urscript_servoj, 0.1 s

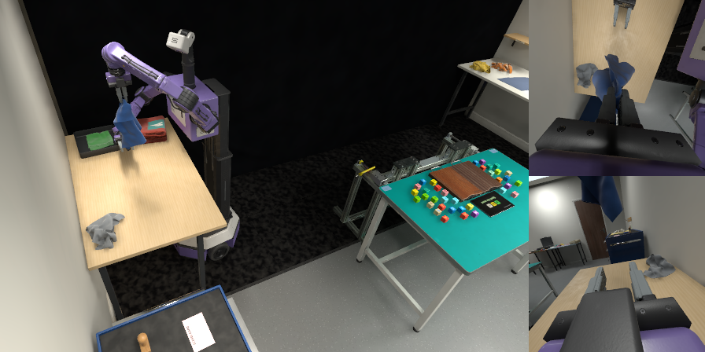R joints 27 52 123 109 -9 -42 -100, 430 -19 1010, 12 99 9, 99 -12 0, 44. L joints 147 28 73 74 72 152 -112, 437 149 1397, 0 0 -100, -99 12 0, 11. Torso joints 810. Base. Camera 761 1651 2219, -47 -60 -65, -83 56 8
servoj([0.4633, 0.9026, 2.1505, 1.9094, -0.1615, -0.7336, -1.7447]) # right
rq_move(136) # right
servoj([2.5571, 0.4909, 1.2789, 1.2906, 1.2505, 2.6572, -1.9547]) # left
rq_move(225) # left
set_torso([0.810])
set_base([0.000, 0.000, 0.0000])

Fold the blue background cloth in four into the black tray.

servoj([0.4649, 0.9025, 2.1492, 1.9100, -0.1629, -0.7318, -1.7435]) # right
servoj([2.5627, 0.4801, 1.2732, 1.2754, 1.2511, 2.6631, -1.9652]) # left
rq_move(240) # left
